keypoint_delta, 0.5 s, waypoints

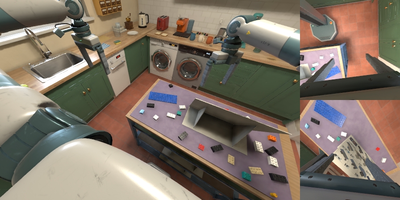R 362 380 434, 1 99 -17, 98 2 18, 128. L -289 325 496, 0 100 0, -86 0 51, 128. Base. Camera 1571, 0 78 63, 100 0 0

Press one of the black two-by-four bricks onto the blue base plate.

R536587504473491551455489383 L500500500500500500500500500 B500500500
